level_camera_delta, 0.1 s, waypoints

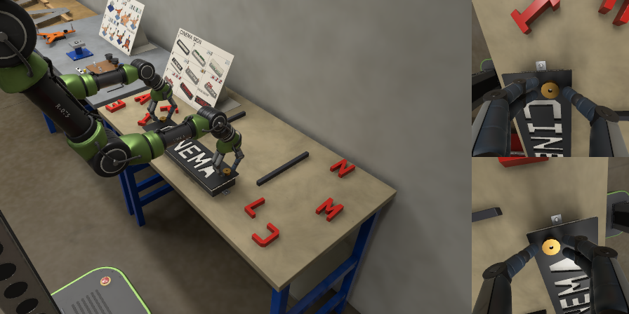R -31 880 988, -7 100 -4, -85 -8 -53, 36, tips 0 -27 146, 12 26 147, -12 26 147. L -308 881 1318, -7 100 -4, 87 9 49, 37, tips 0 28 145, 12 -26 147, -12 -26 147. Base. Camera 961, 0 64 77, 100 0 0

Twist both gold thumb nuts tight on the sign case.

R499502500500501501494t500506499i500497500m500497500 L500502500500500500489t500493500i500505500m500505500 B500500500
